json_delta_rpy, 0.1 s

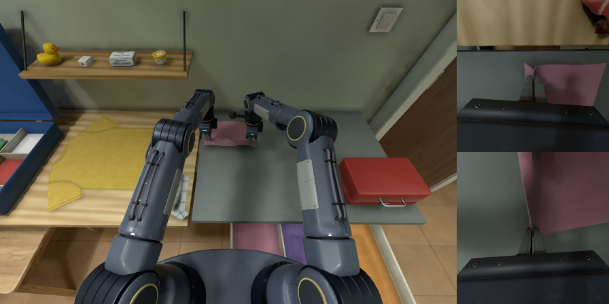R 656 -102 842, 1 0 -100, 99 -11 1, 3. L 679 93 839, 0 0 -100, 99 -10 0, 2. Base. Head 0 52. Camera 50 0 1536, 61 0 -79, 0 -100 0

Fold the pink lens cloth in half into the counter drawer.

{"right": {"position": {"x": -0.3, "y": 0.0, "z": 11.1}, "rotation": {"roll": 0.0, "pitch": 0.0, "yaw": -0.2}, "grip": 0.00}, "left": {"position": {"x": -0.4, "y": -0.1, "z": 11.2}, "grip": 0.00}}
